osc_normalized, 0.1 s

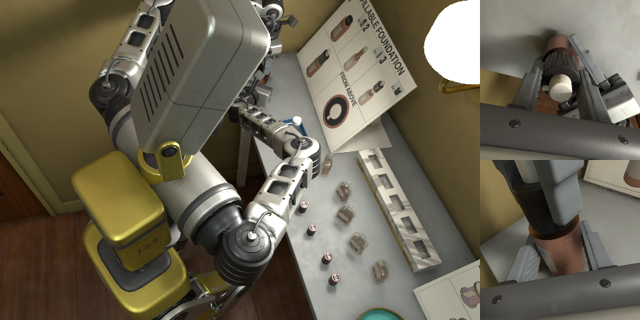R 532 246 38, 86 45 -26, 46 -89 0, 44. L 527 245 94, 0 0 -100, -35 -94 0, 38. Base. Camera -140 -389 943, 38 40 -83, 78 -63 5

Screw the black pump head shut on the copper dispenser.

[0.000, 0.000, 0.000, 0.000, 0.000, 0.000, 0.37, 0.000, 0.000, 0.000, 0.000, 0.000, 0.000, 0.04, 0.000, 0.000, 0.000]
